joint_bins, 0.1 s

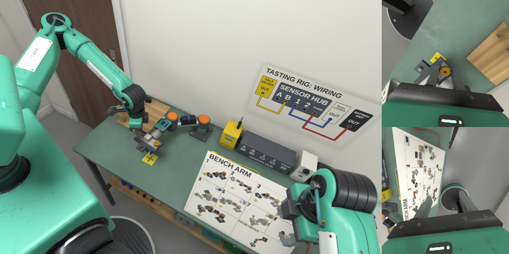R joints 144 79 -122 114 -73 106 -93, 440 -460 367, -1 0 -100, -81 -59 1, 70. L joints 109 41 -116 128 -87 71 40, 436 153 173, 1 0 -100, 69 73 0, 32. Torso joints 697. Base. Camera 140 -346 880, 52 39 -76, 69 -72 10

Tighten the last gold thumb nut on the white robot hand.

128 128 128 128 128 128 128 163 128 128 127 129 126 128 173 73 128 128 128 128
